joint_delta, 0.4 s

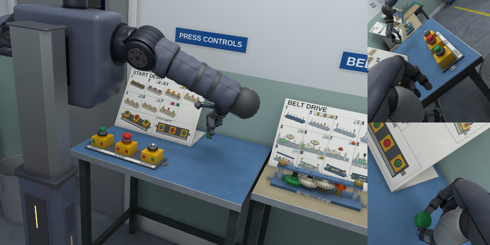R joints 23 66 -46 99 67 -35 -6, 502 -339 96, 4 1 -100, 87 50 4, 11, tips 15 30 124, 15 66 125, 7 45 63, -11 43 56, -22 42 51. L joints 32 72 -48 86 129 -81 -102, 398 359 171, -5 -26 -97, 16 95 -26, 19, tips 15 -23 125, 15 -70 125, 6 -43 74, -10 -41 66, -22 -39 59. Torso joints 790. Camera -843 -676 700, 88 30 -38, 36 -93 8

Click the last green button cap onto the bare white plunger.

R387565529682303507735489t501517495i503483495r500500500l501499501 L500500500500500500500501t500500500i500501500m500500500r500500499l500500499
